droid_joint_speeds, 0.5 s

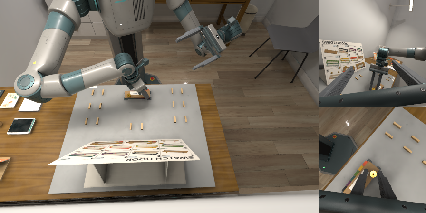R joints 70 40 -79 127 -101 81 -11, 462 -91 43, -2 28 -96, 100 9 1, 34. L joints 28 26 -1 122 -75 76 -9, 512 99 284, 9 -99 -7, -91 -11 39, 128. Torso joints 657. Base. Camera 925 -255 722, -45 25 -86, 45 89 2

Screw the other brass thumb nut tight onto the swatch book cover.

[0.18, -0.18, -0.21, -0.04, 0.01, 0.14, -1.76, 0.74, 0.00, 0.00, 0.00, 0.00, 0.00, 0.00, 0.00, 0.00, 0.000, 0.000, 0.000, 0.000]
